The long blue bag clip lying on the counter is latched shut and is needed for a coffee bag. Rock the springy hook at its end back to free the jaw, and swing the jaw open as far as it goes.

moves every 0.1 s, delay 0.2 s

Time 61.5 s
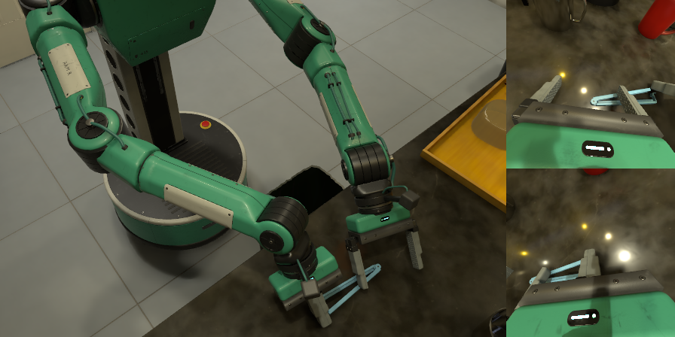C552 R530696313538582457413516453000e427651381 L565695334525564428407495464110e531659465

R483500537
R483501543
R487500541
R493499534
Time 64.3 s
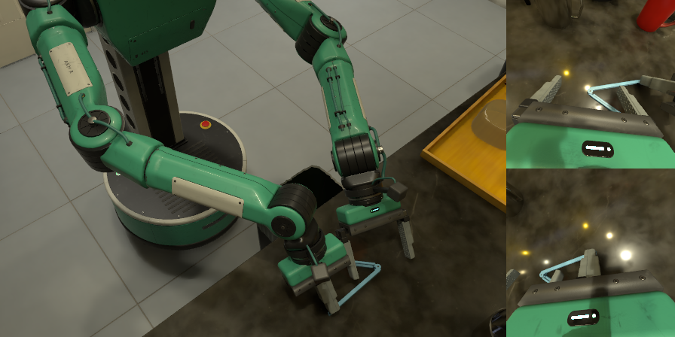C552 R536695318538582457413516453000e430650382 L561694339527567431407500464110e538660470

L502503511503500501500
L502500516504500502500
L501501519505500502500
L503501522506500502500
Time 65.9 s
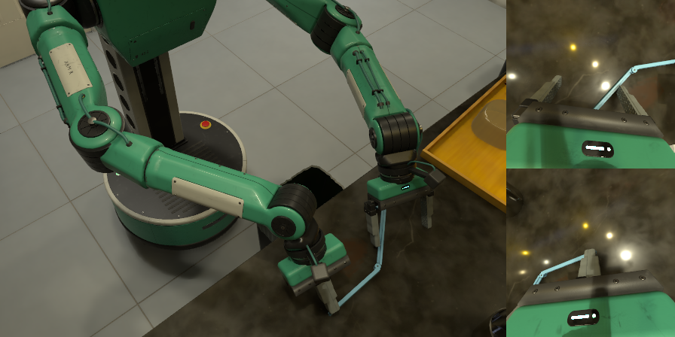C552 R535695318538582457413516453000e430650382 L576697359519585451407500463110e547657477

L505500500
hold
hold
L500500502
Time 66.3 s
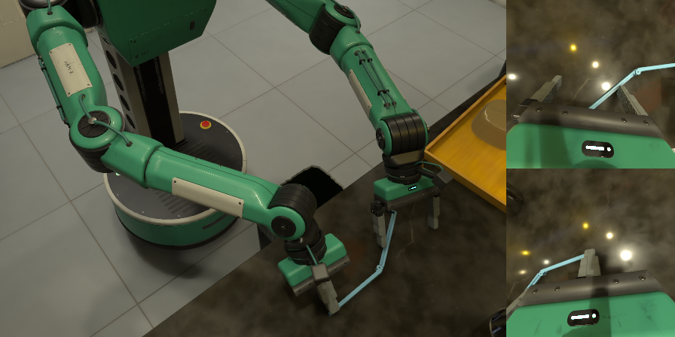C552 R536696318539581457413516453000e430650382 L579697358519585451407500464110e546656476

hold
R499501501 L500499502
R499496501 L498495502
R499488501 L496489503
R496476502 L495478506
R492467505500500500540 L497468510
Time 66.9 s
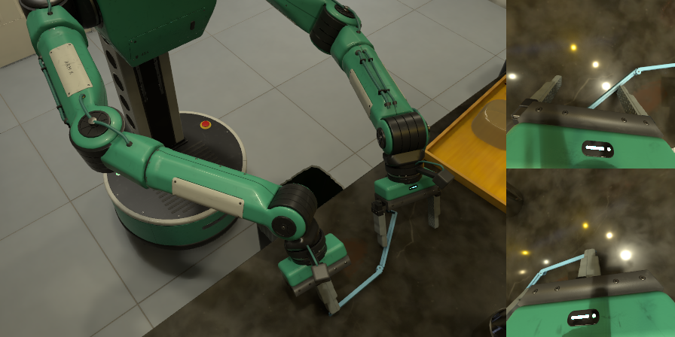C552 R536694318538582457413516453000e430649382 L578695358519585451407500463110e547655477

R483462508500500500540 L497462518
R476462511500500500540e475489488 L495461526e521488521
R469465512500500500540 L495465533
R467470514500500500540 L494469535
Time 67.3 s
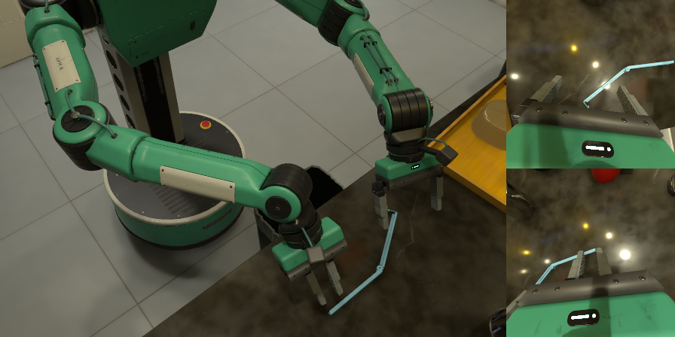C552 R530680320538582457413516453042e422643378 L577681365520585451407500463110e554651483

R469477512500500500540 L494477532
R476485510500500501528 L495485526
R487493506 L498493515
R495497503
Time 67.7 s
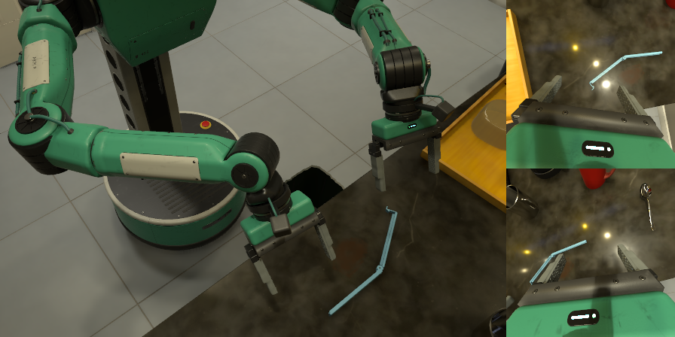C552 R518670325538581456413516453110e408640373 L574671377520585451407500463110e563650494

R499499501501500500500
hold
hold
L499499502
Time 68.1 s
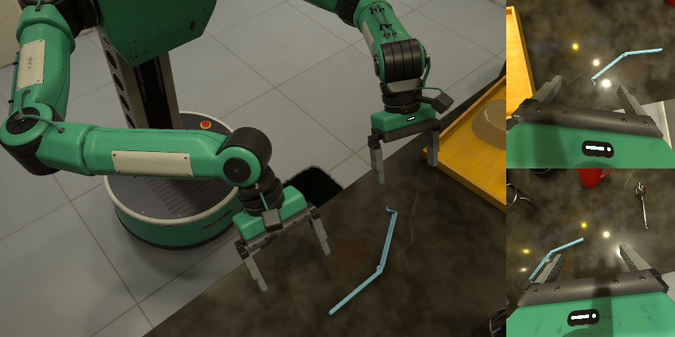C552 R517670325538582457413516453110e407640373 L575671378519585451407500463110e563650495

hold
hold
R499498502
hold
hold
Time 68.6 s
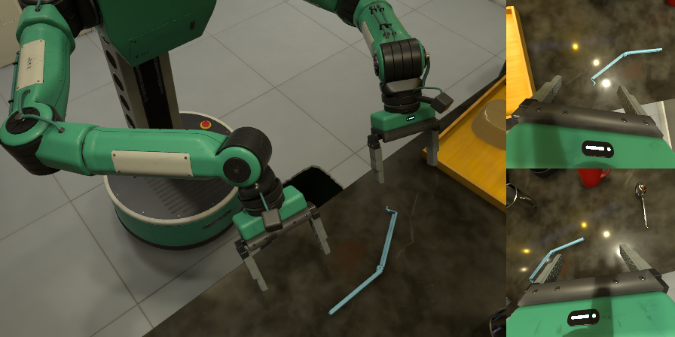C552 R517669326538582457413516453110e407640373 L575671379519585451407500463110e563650495

hold
hold
hold
hold
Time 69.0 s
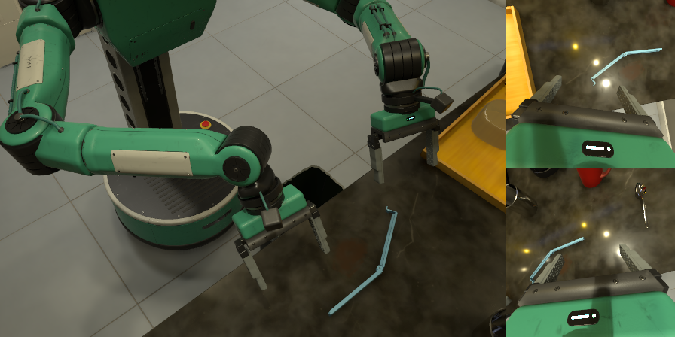C552 R517669326538582457413516453110e407640373 L575671379519585451407500463110e563650495

hold
hold
hold
hold
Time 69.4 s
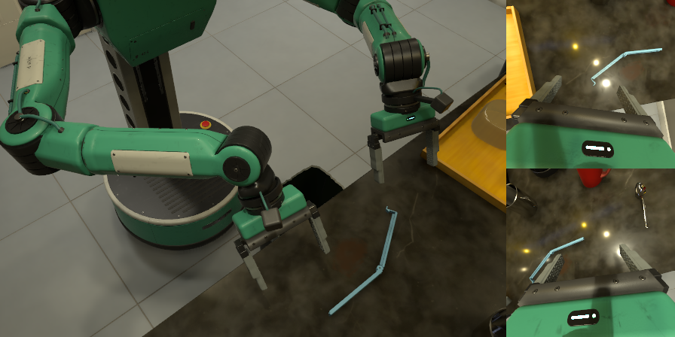C552 R517669326538582457413516453110e407640373 L575671379519585451407500463110e563650495

done
